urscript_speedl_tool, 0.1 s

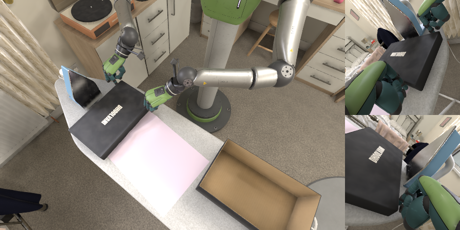R -284 678 527, -15 98 -14, -71 -20 -67, 0, tips 21 44 80, 18 47 124, 6 44 74, -10 40 66, -22 39 60. L -104 669 394, -21 98 -4, 95 21 23, 0, tips 21 -44 80, 18 -48 125, 6 -44 74, -10 -40 66, -22 -39 59. Camera 1588, -2 89 46, 100 2 0

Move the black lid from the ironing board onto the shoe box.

speedl(in_tool([0.000, -0.004, 0.007, 0.00, 0.00, -0.04]), a=5) # right
rq_move(255) # right
set_thumb([0.000, 0.000, 0.000]) # right
set_index([0.000, 0.000, 0.000]) # right
set_middle([0.000, 0.000, 0.000]) # right
set_ring([0.000, 0.000, 0.000]) # right
set_little([0.000, 0.000, 0.000]) # right
speedl(in_tool([0.001, 0.001, 0.007, 0.00, 0.00, 0.00]), a=5) # left
rq_move(255) # left
set_thumb([0.000, 0.000, 0.000]) # left
set_index([0.000, 0.000, 0.000]) # left
set_middle([0.000, 0.000, 0.000]) # left
set_ring([0.000, 0.000, 0.000]) # left
set_little([0.000, 0.000, 0.000]) # left
